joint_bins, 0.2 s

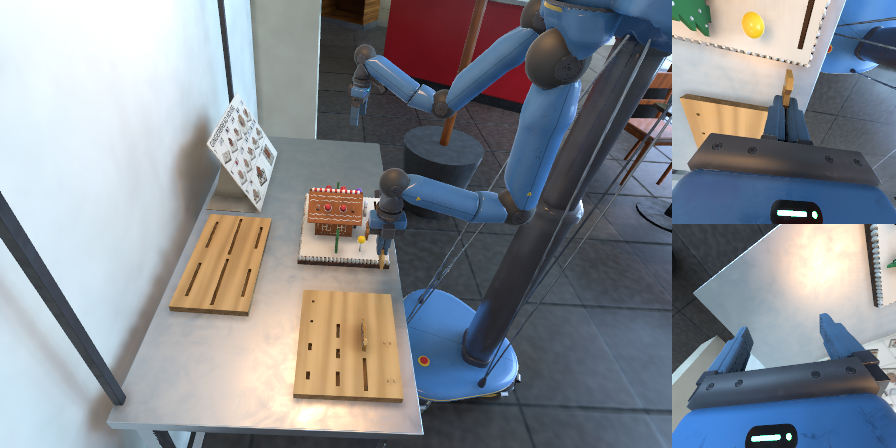R joints 4 28 88 0 -115 -4, 584 -255 239, 0 0 -100, 0 100 0, 94. L joints 18 -14 118 -1 -105 92, 330 298 124, -1 1 -100, -94 -34 1, 7. Torso joints 840. Base. Camera 243 1095 872, 21 -73 -65, -94 -33 7

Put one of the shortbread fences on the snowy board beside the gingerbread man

128 128 128 128 128 128 255 94 127 125 128 131 161 0 128 128 128 128
